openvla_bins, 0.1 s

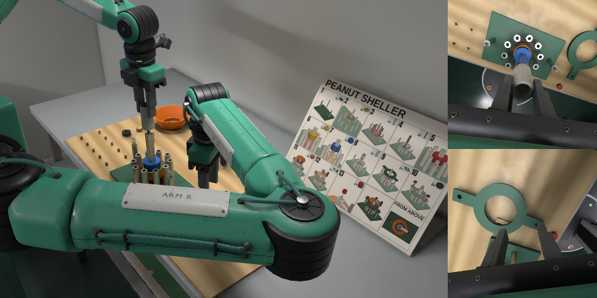R -34 80 948, -1 84 54, -35 51 -79, 45. L -190 -97 1023, -1 84 54, 75 37 -55, 30. Camera 723, 1 -84 -54

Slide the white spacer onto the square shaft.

128 128 128 128 128 128 103 128 129 129 128 128 128 59
